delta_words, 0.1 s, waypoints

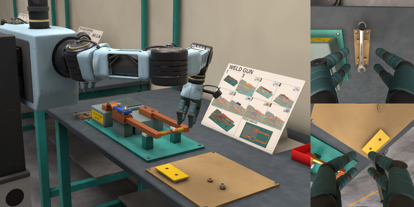R 106 440 1345, -16 99 5, -32 0 -95, 21, tips 19 -19 131, 19 19 131, -19 19 131, -19 -18 131. L -318 481 1944, 1 100 4, -54 -3 84, 49, tips 19 33 131, 19 -32 131, -19 -32 131, -19 33 131. Base. Camera 611, 0 27 96, 100 -1 0

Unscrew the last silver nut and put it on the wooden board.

R left 60 away 90 cw 29 tipleft 1 open 1i500500500m500500500r500500500 L right 0 tipaway 0 close 1t500500500i500500500m500500500r500500500 B501500500
